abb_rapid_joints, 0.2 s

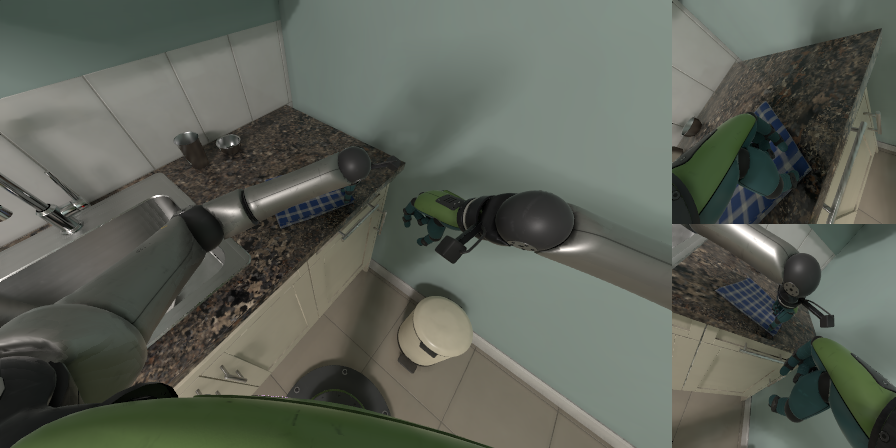R joints 65 57 -68 137 51 -65 43, 432 -108 125, 12 9 -99, 79 59 14, 18, tips 15 23 125, 15 69 126, 6 43 75, -10 40 66, -21 39 59. L joints 59 18 -66 89 22 -95 77, 617 63 20, 0 1 -100, -93 -36 -1, 18, tips 15 -24 124, 15 -70 125, 7 -44 74, -10 -40 66, -21 -40 59. Camera 123 11 533, 59 9 -80, 15 -99 0
T_ROB_R: MoveAbsJ [64.8,57.5,-68.3,136.8,51.2,-64.9,43.4], vmax, fine, tool0;
T_ROB_R: g_MoveTo 18.2;
T_ROB_R: Set_thumb [15.1,23.2,124.9];
T_ROB_R: Set_index [15.4,69.5,125.8];
T_ROB_R: Set_middle [6.4,43.4,74.5];
T_ROB_R: Set_ring [-9.8,40.1,66.0];
T_ROB_R: Set_little [-20.9,39.3,59.4];
T_ROB_L: MoveAbsJ [58.7,18.0,-66.0,89.1,22.2,-95.0,77.5], vmax, fine, tool0;
T_ROB_L: g_MoveTo 18.1;
T_ROB_L: Set_thumb [15.2,-23.6,124.5];
T_ROB_L: Set_index [15.1,-69.5,125.2];
T_ROB_L: Set_middle [6.7,-44.0,73.7];
T_ROB_L: Set_ring [-9.8,-40.1,65.9];
T_ROB_L: Set_little [-21.0,-39.6,59.3];

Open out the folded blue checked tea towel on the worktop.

T_ROB_R: Set_thumb [15.2,23.2,124.9];
T_ROB_R: Set_index [15.3,69.5,125.8];
T_ROB_R: Set_middle [6.2,43.6,74.5];
T_ROB_R: Set_ring [-9.6,39.9,65.9];
T_ROB_R: Set_little [-21.0,39.3,59.7];
T_ROB_L: MoveAbsJ [58.6,18.0,-66.0,89.0,22.1,-94.9,77.5], vmax, fine, tool0;
T_ROB_L: g_MoveTo 10.6;
T_ROB_L: Set_thumb [15.2,-29.6,124.5];
T_ROB_L: Set_index [15.1,-65.4,125.2];
T_ROB_L: Set_middle [6.6,-44.1,73.5];
T_ROB_L: Set_ring [-9.9,-40.1,66.1];
T_ROB_L: Set_little [-20.7,-39.6,59.3];
